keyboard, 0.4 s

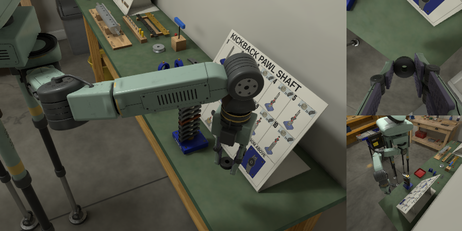R 129 603 509, -1 100 0, 90 1 -44, 32. Base. Camera 761, 0 67 74, 100 0 0

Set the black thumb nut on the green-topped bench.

> d14 f59 s36 e27 x5
